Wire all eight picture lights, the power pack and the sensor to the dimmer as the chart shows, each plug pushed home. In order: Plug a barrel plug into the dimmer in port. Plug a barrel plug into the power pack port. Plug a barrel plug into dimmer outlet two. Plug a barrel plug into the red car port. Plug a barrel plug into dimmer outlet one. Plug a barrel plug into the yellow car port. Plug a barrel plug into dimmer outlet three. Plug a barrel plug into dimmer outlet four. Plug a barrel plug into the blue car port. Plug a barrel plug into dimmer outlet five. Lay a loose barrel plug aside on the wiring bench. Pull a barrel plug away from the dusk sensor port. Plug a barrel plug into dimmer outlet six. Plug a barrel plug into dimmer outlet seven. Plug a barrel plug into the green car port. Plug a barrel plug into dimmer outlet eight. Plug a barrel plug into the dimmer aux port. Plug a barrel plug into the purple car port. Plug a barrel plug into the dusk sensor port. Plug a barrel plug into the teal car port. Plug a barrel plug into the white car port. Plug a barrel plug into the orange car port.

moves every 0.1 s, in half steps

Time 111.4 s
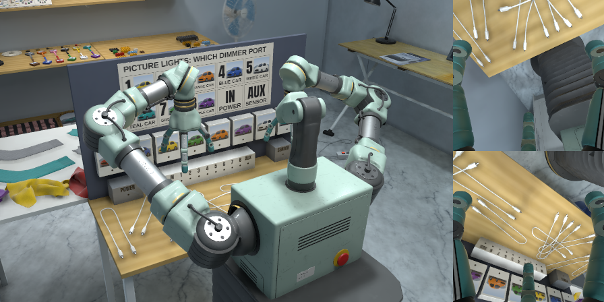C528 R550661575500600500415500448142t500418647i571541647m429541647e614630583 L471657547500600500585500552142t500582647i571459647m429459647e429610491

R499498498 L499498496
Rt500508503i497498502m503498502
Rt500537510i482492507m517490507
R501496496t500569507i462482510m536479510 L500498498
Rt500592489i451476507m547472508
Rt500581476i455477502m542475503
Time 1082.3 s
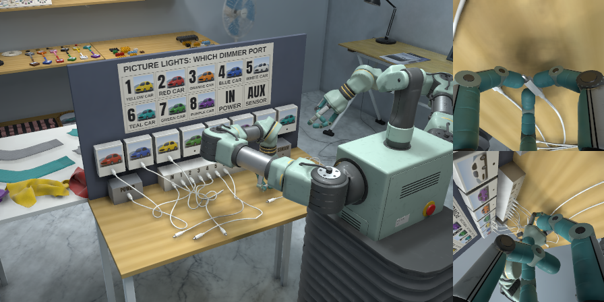C528 R579671639431572504535538414031t500528603i518510646m482510647e690634632 L535723604500600499449501586014t500516633i513493632m487492632e493650550

R469502476498496508500 L445476479504512501500
R461502473497496512500 L437466477506518501500
R458504470497496512500 L444452485509524504500
R458504468497494514500 L458442494511530505500
R458506470497494514500 L473436502515534506500
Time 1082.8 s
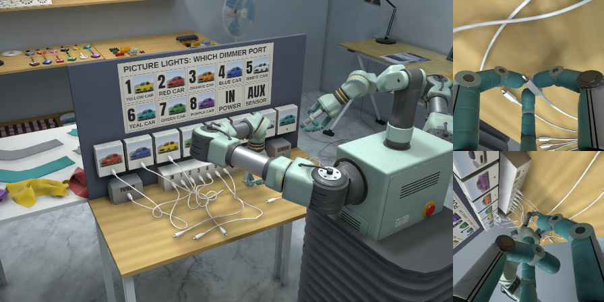C528 R571672634426567500535539415031t500528603i518510646m482510647e685637634 L524715601498600505462495592014t500515632i513493632m487492632e486644540

R460506470497494514500e471512512 L480438506517534506500
R459506472497496512500 L486440507519534506500
R458504470495496511500 L490444508519534505500
R458506470495496511500 L490450506520532503500
R460504470495496511500 L492458506520532501500m500502500
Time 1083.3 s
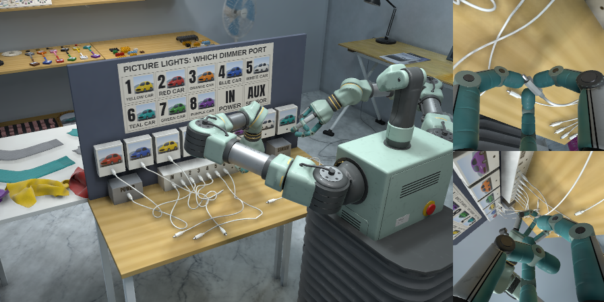C528 R561674628420559495534539415031t500528603i518510646m482510647e678640637 L520702603497598520488480597014t500515632i513493632m487492632e483637533

R460504470495496511500 L492462506522532501500
R460504470495496513500 L494464509523532499500
R458504470495496513500 L496468509523532499500
R460504470495496511500 L498470510523532497500
R458504470493496511500 L500470510524532495500
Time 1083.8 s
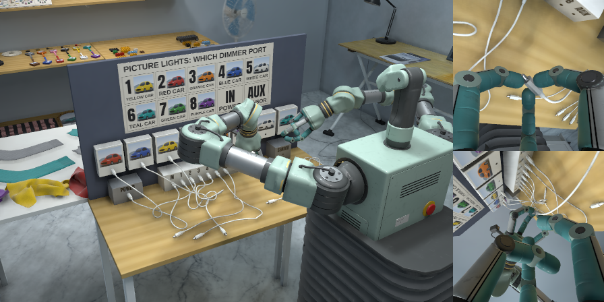C528 R551675621415552490534539414031t500528603i518510646m482510647e671645639 L519694606504593536513463592014t500515632i512493632m487493632e480637525

R460506470493496511500 L502472511524530493500
R465506473494496509500e466522504 L503474513524530493500
R472504479496498507500 L505476513524530493500e489518475
R484500488 L505480513525530491500
R494494492499500504500 L509476516525530489500
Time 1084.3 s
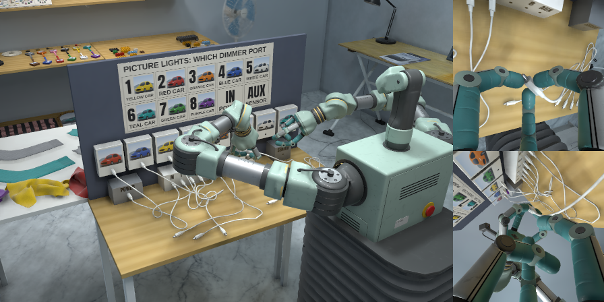C528 R544676616412546486533537413031t500528603i518510646m482510647e664649640 L520689610519584550531446578014t500515632i512493632m487493632e477641517

R501500496 L511488515524528487500
L513490515522528487500
L511492515519524488500
L509496512517520490500
hold
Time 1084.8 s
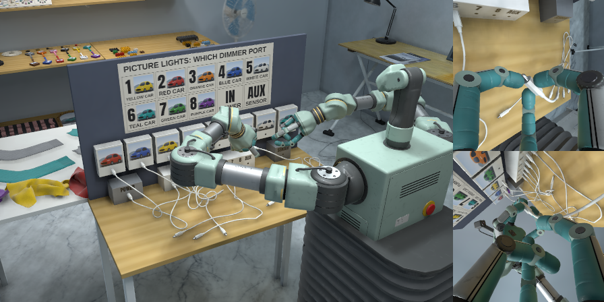C528 R544676616412545486533537413031t500528603i518510646m482510647e664649640 L522687614537573557540432561014t500515632i512493632m487493632e475649514

L506498501
hold
hold
L502496499
hold
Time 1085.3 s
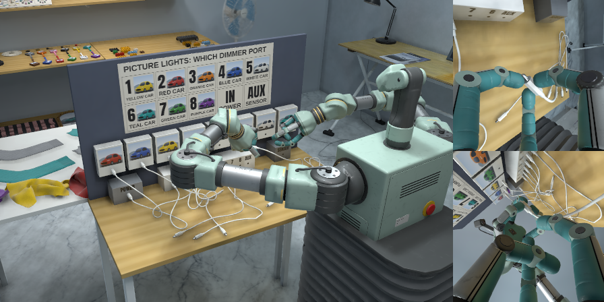C528 R544676616412545486533537413031t500528603i518510646m482510647e664649640 L523687614539571558540430559014t500515632i512493632m487493632e475650514

hold
hold
R500498498 L504496499
hold
hold
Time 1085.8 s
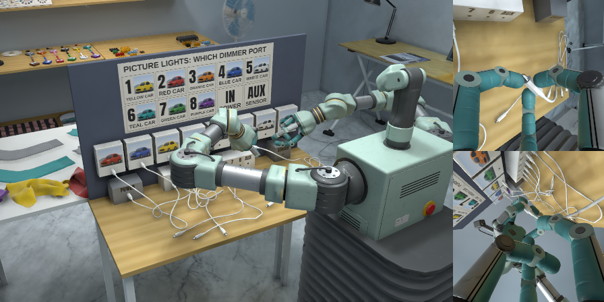C528 R543676616412545486533537413031t500528603i518510646m482510647e664649640 L523687614539571558540430559014t500515632i512493632m487493632e475650514

Lt500496498i499503499m501503499
hold
hold
R493502494502498500500
R483508492
R469514491501498502500
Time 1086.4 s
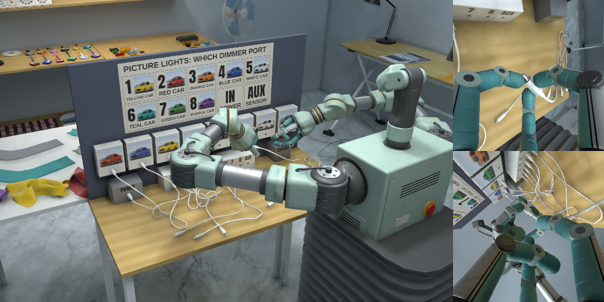C528 R542677616412545486534538414031t500528603i518510646m482510647e662650640 L523687614539571558540430559014t500515632i513493632m487493632e475649514

R463516491501498502500
R459518492501498502500
R458518494 Lm501503498
R456516496
R458514496 Li499504498
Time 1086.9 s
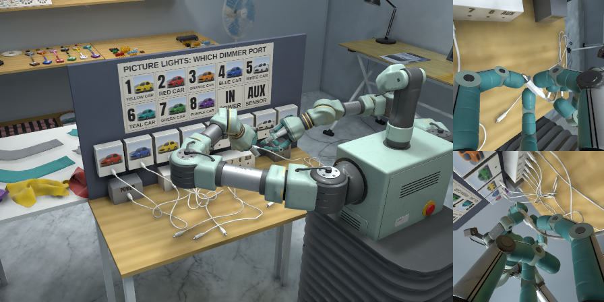C528 R533681614412544485534539415031t500528603i518510646m482510647e653654640 L523687614539572558540430559014t500515632i513493632m487493632e475650514

R462512497
R471510500
R482504498
hold
hold
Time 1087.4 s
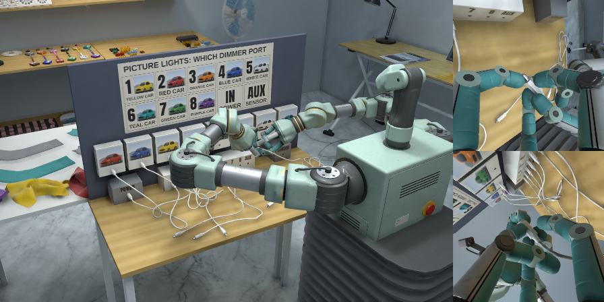C528 R526684614412544485534539415031t500528603i518510646m482510647e647656640 L523687614539571558540430559014t500515633i513493632m487493632e475649514

hold
hold
R505496497 L502498499
R507496497
hold
hold
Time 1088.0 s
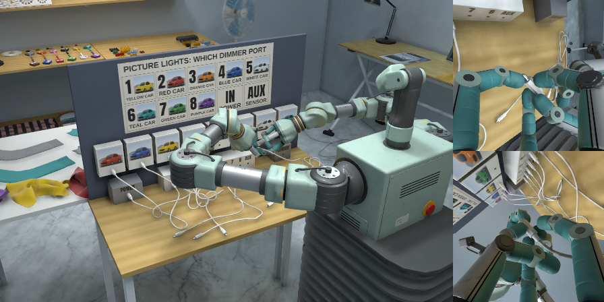C528 R527684614412544485534539414031t500528603i518510646m482510647e647656640 L523687614539571558540430559014t500515633i513493632m487493632e475650514

hold
Ri495498501m505497501
hold
R502496499i495498501
Ri495497500m505497500
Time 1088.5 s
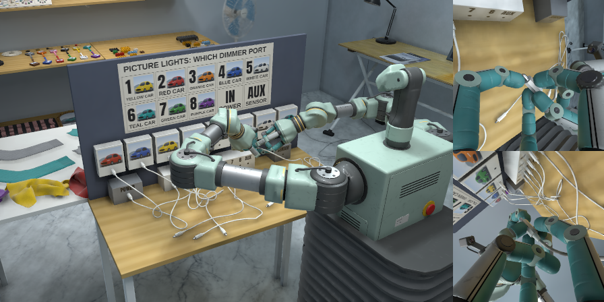C528 R527683614412544485534539414025t500528603i514508648m485508648e647656640 L523687614539571558540430559014t500515633i513493632m487493632e475650514

Ri495497500m505498500
Ri495497499m505498500
Ri494496499m505498500
Rm507497499
Ri494496499
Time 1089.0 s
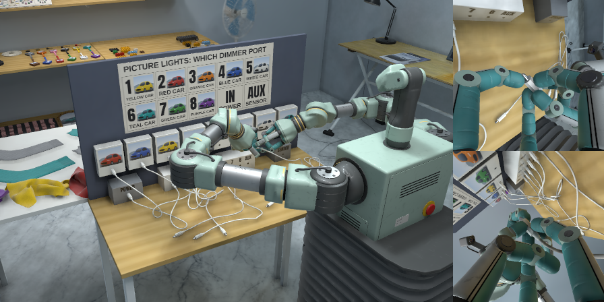C528 R527683614412544485534539414022t500528603i511506649m487507650e647656640 L523687614539571558540430559014t500515633i513493632m487493632e475650514

Ri492496497
Ri490496496
Ri488496495
R500498498
Lt500497498i499502500m500502500
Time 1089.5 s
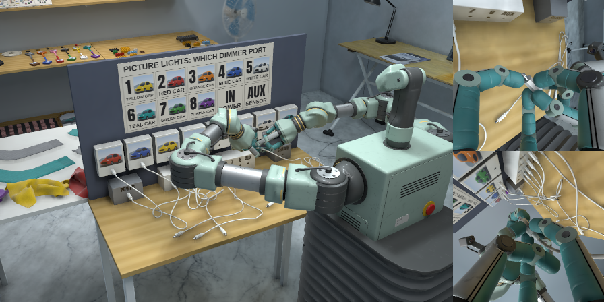C528 R527683614412544485534539414020t500528603i509504649m486506651e648656640 L523687614539571558540430559014t500515633i513493632m488493632e475650514

Lt500499499i499501500m500501500
Lt500501500i501500500m499500500
Lt500502500i502499499m498499500
Lt500504500i503498499m496498500
Lt500504500i504498499m495498500
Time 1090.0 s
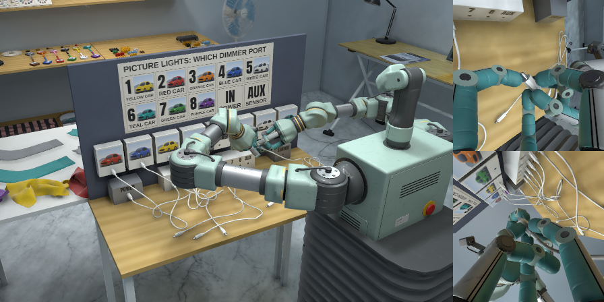C528 R527684614412544485534539414020t500528603i508503648m485507651e647656640 L523687614539571558540430559020t500519633i516492632m485491632e475650514

Lt500505500i504497500m495498500
Lt500503500i503498501m497498501
hold
hold
Lm499499500
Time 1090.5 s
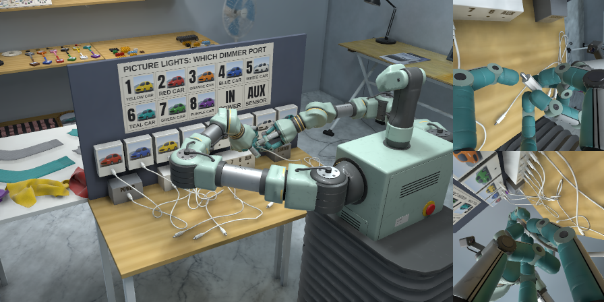C528 R527683614412544485534539414020t500528603i508501648m485507651e647656640 L523687614539571558540430559028t500522633i519489632m482489633e475650514

hold
hold
hold
hold
L495498503
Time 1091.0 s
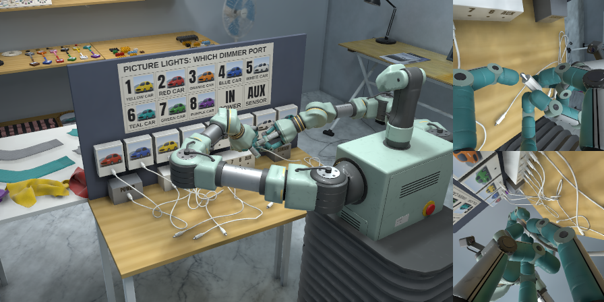C528 R527683614412544485534539414019t500528603i508501648m485507651e647656640 L523687614539571558540430559029t500523633i519489632m481489632e475650514

L488496509
L479496512
L473494512
L468488507
L469480501
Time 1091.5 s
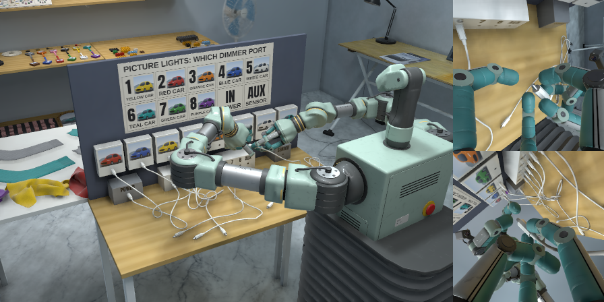C528 R527684614412544485534539414020t500528603i508501648m485507651e647656640 L517686617540571558540430559029t500523633i519489632m481489632e475650515

L471474493502500500500
L476472486
L480470481
L484470480
L490472481
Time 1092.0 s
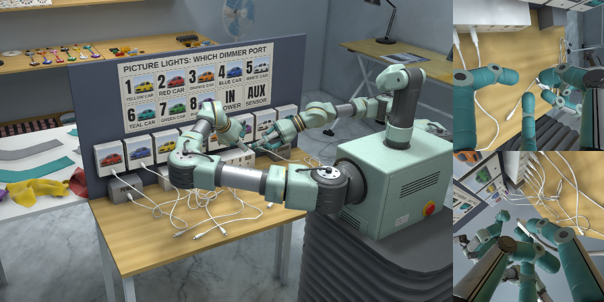C528 R527683614412544485534539415019t500528603i508501648m485507651e647656640 L511680613540571558540430559029t500523633i519489632m481489632e474648511

L495476485
L498484489
L501492494
hold
hold
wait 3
